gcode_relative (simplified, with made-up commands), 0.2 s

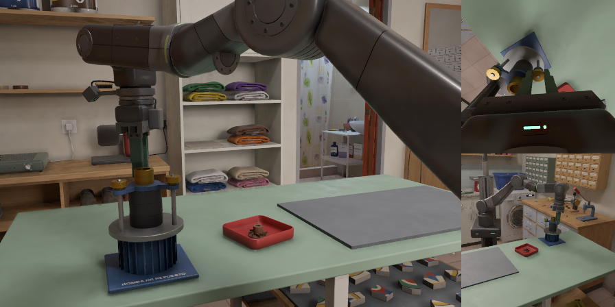R 552 529 176, -1 -1 -100, 100 -4 -1, 24. Camera -165 350 318, 99 1 -16, 1 -100 -1

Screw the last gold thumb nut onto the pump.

G91 G1 X0.1 Y0.0 Z0.0 A0.0 B0.3 C-0.2 S39.6
